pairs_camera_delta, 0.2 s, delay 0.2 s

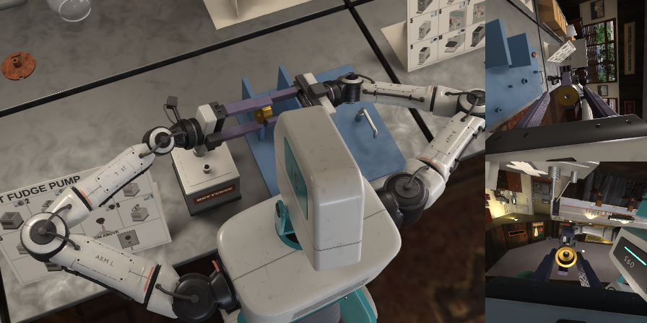R 51 -116 1277, -87 27 -41, 43 81 -39, 49. L 42 -112 1278, 87 -27 41, 23 -53 -82, 85. Base. Camera 1460, -1 -43 -90

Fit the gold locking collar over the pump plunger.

R: position x=+0 y=+0 z=+0 grip=-10 | L: position x=+1 y=+0 z=-3 | base forward=+0 left=+0 turn_left=+0.0
